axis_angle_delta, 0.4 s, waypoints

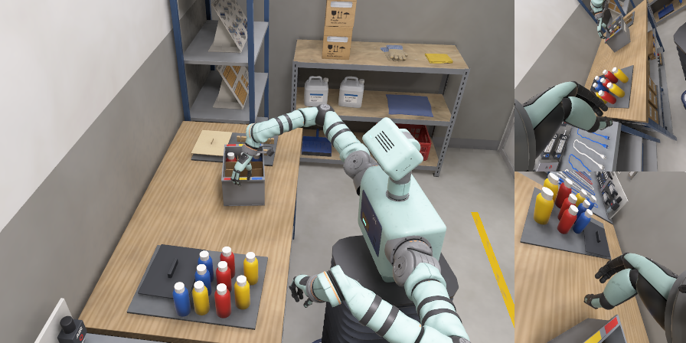R 462 -396 226, -7 -5 -100, 85 53 -8, 33, tips 13 16 105, 17 62 105, 4 63 106. L 362 281 341, 4 -4 -100, -50 86 -6, 12, tips 12 -27 105, 17 -52 105, 4 -51 106. Base. Camera 554 993 1307, -8 -80 -60, -99 11 -1

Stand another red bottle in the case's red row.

right position: 4.8 15.1 0.0; rotation: 0.13 -0.16 -0.98 28.5; gripper: 3.4; thumb: 0.0 0.0 0.0; middle: 0.0 0.0 0.0
left position: 0.1 0.0 0.0; rotation: -0.98 0.20 -0.04 0.1; gripper: 1.2; thumb: 0.0 0.0 0.0; index: 0.0 0.0 0.0; middle: 0.0 0.0 0.0
base: 0.0 0.0 0.0
